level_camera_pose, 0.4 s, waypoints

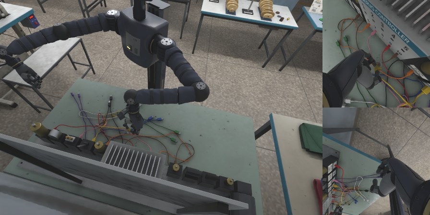R -680 709 621, 84 34 -41, -31 94 15, 10, tips 18 29 107, 18 65 108, 6 43 74, -10 41 66, -22 40 59. L -136 766 375, -54 84 -3, -76 -48 43, 5, tips 18 -32 107, 18 -59 109, 7 -45 63, -11 -43 56, -22 -42 51. Base. Camera 862, 4 82 57, 100 -5 0
R330677405584534459469594515010t500500500i500500500m500500500r500500500l500500500 L466691344446584497424452543005t500500500i500500500m500500500r500500500l500500500 B500500500

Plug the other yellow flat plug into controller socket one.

R330677405584534459469594515011t500500499i500501500 L465691344430571504434433534000t501480486i504519487
